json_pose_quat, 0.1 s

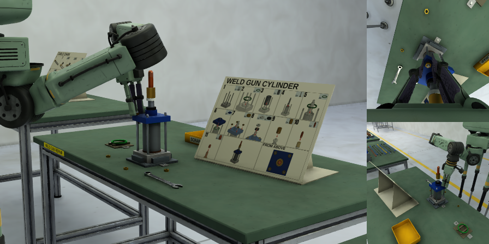R 628 104 170, 11 -10 -99, 87 49 4, 19. Base. Camera -196 -1355 408, 56 81 -17, 82 -57 0
{"arm": {"position": [0.628, 0.104, 0.170], "rotation": [0.072, 0.507, 0.859, -0.018], "gripper": 0.019}, "base": [0.000, 0.000, 0.000]}

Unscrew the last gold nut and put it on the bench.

{"arm": {"rotation": [0.072, 0.507, 0.859, -0.019], "gripper": 0.010}}
